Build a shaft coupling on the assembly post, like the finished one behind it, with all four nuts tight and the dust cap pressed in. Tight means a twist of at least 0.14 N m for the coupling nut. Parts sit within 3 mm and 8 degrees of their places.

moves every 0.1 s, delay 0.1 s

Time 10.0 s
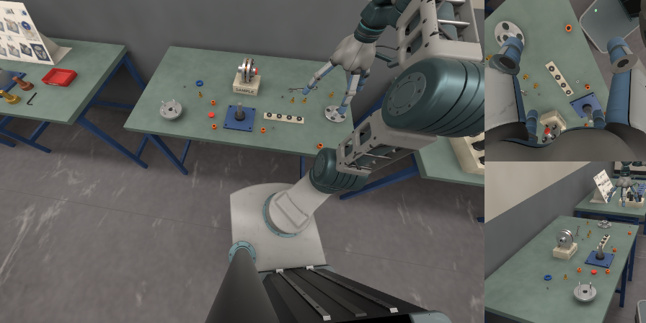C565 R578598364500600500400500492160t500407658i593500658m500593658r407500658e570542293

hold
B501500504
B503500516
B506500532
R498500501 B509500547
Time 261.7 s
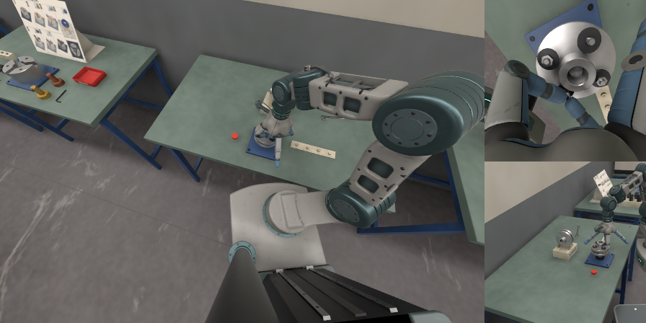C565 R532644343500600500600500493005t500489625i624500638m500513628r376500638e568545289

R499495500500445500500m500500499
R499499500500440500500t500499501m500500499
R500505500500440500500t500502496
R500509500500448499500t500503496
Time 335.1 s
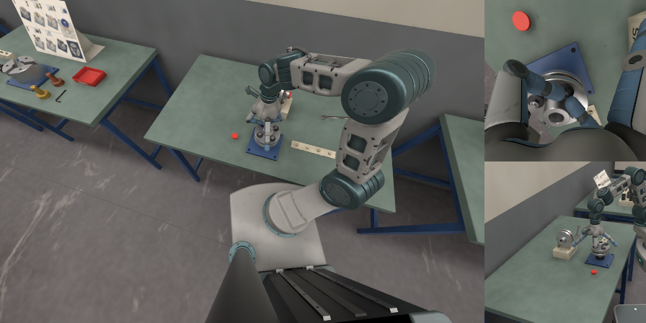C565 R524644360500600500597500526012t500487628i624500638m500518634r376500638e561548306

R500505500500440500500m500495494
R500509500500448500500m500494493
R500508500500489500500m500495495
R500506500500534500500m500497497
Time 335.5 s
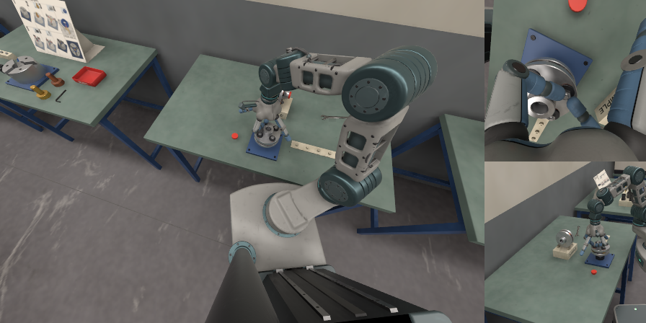C565 R523646360500600500554500584009t500487628i624500638m500515630r376500638e560547307

R500505500500557499500e498505499
R500503500500561499500
R500501499500561500500
R500500500500557500500
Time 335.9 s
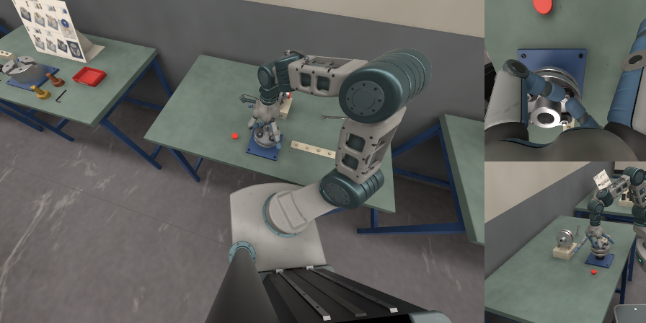C565 R523647361500600500594500535008t500487627i624500638m500514627r376500638e560549308

R500500500500537500500
R500501500500515500500m500498499
R500501500
hold
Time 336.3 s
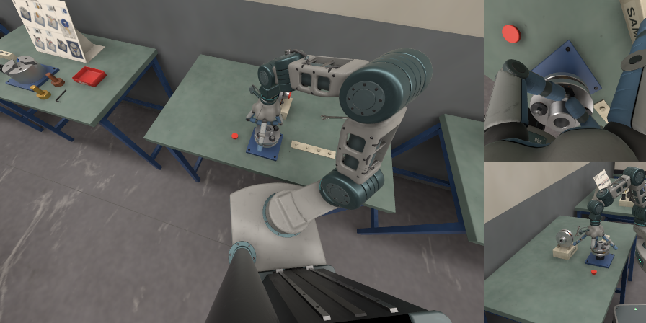C565 R523646360500600500598500481008t500487628i624500638m500514628r376500638e560549307

R500500500500499500500t500495500m500503499
R500497500500494500500t500494500m500504499
R500493500500489500500t500494499m500505499
R500493500500486500500t500498500
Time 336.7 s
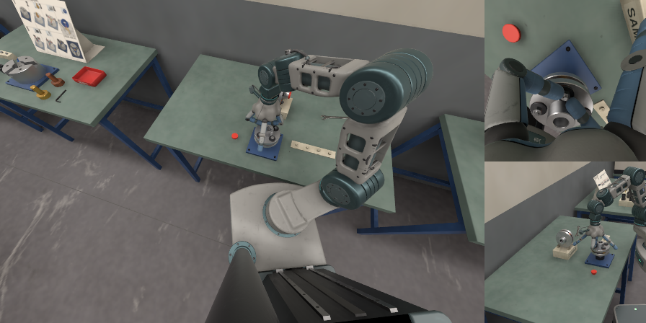C565 R524646360500600500599500487015t500482628i624500638m500516627r376500638e560548307

R500495500500487500500m500502501
R500498500500492500500t500501500
Rm500500501
hold
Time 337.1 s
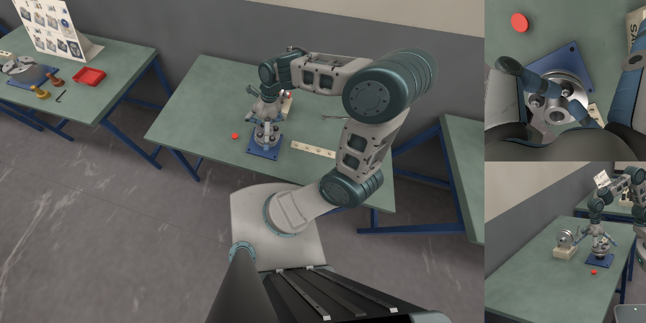C565 R523644360500600500600500502019t500481627i624500638m500519627r376500638e560548306

hold
R500500500500485500500t500505500m500495500
R500500500500469500500
R500500500500463500500t500505500m500495500
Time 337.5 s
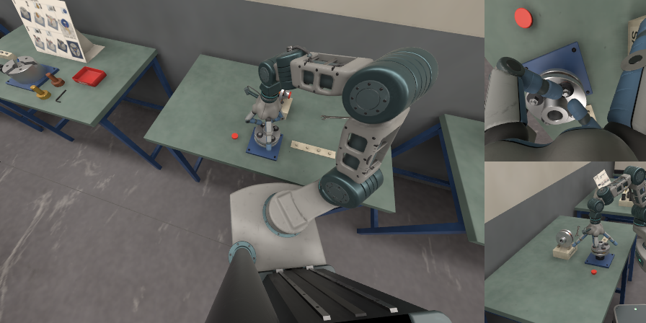C565 R523644360500600500599500517014t500484627i624500638m500517628r376500638e560548306

R500500500500463500500t500503498i499500501m500495496r502500502
R500500500500462500500t500501500i499500500m500499500r501500500
R500501500500462500500i500500499r500500499
R500505500500463500500i501500499r499500499e498503502
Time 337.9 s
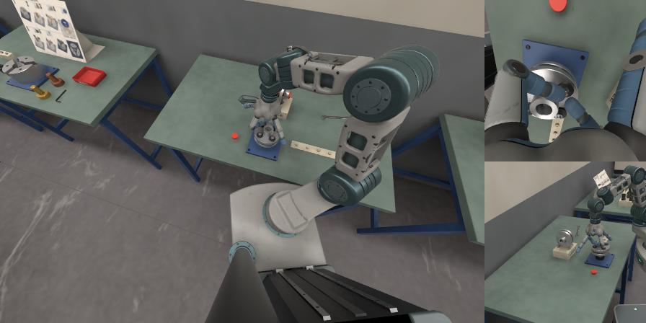C565 R524644360500600500570500572006t500487627i623500639m500513627r377500639e561547307

R500509500500469500500e497505503
R500509500500502500500r500500501e498504502
R500506500500539500500
R500505499500557500500
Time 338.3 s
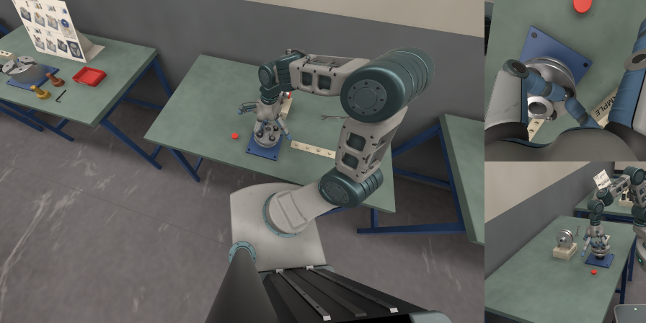C565 R523646361500600500570500572007t500487627i625500638m500513626r376500638e560548307

R500504499499561500500t500500501
R500502499499561500500m500500503
R500500499500553500500t500501500i499500501m500500501
R500495499500513500500t500502499i495500504m500498500r502500502
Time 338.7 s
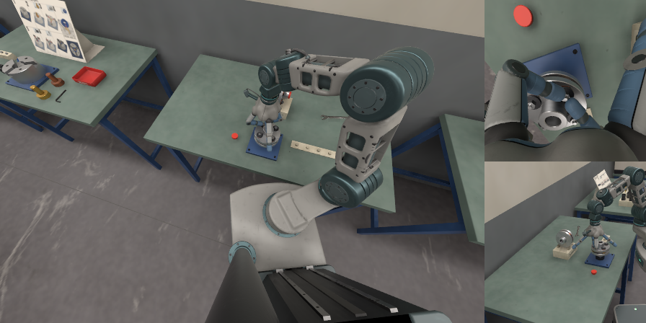C565 R523646360500600500600500496007t500487627i624500638m500513626r376500639e560548307

R500492499500468500500i493500506m500498498r505500504
R500493500500445500500i493500506m500498499r507500506e501500498
R500498500500440500500t500498501i503500497m500501502r498500498e500501499
R500505500500440500500t500498501
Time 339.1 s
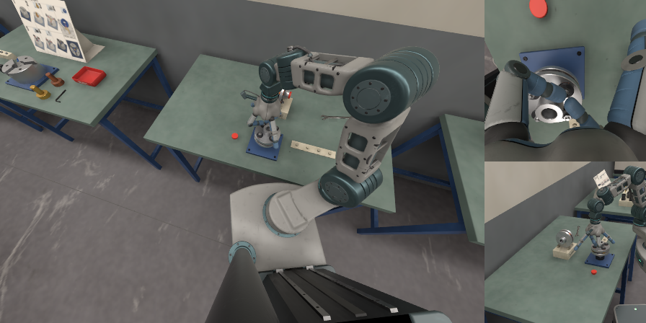C565 R523644360500600500589500546003t500489626i618500643m500511625r381500643e561547306

R500510501500448500500
R500509500500489499500
R500506499500533499500
R500506499500556500500t500500501m500503505
